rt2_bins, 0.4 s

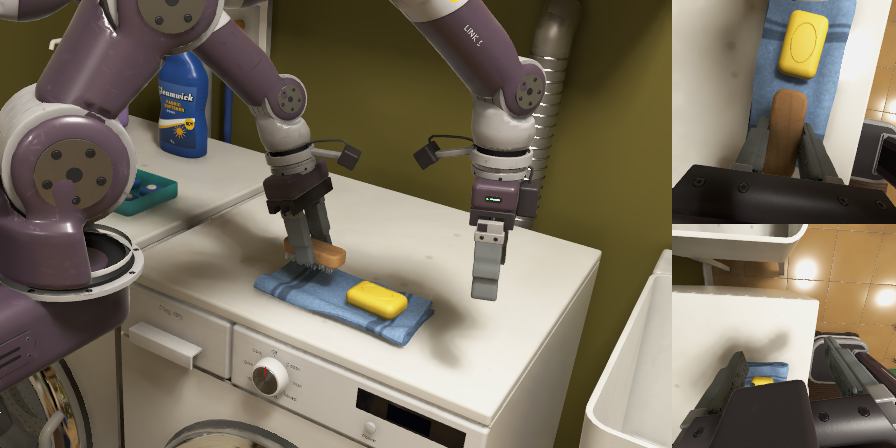R 449 -466 993, 1 -8 -100, -97 -24 1, 94. L 497 -192 916, 9 -29 -95, -100 1 -10, 36. Camera -364 -692 1400, 80 44 -41, 51 -86 9

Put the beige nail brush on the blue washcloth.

0 128 128 128 128 128 128 0 128 127 107 128 128 128 255
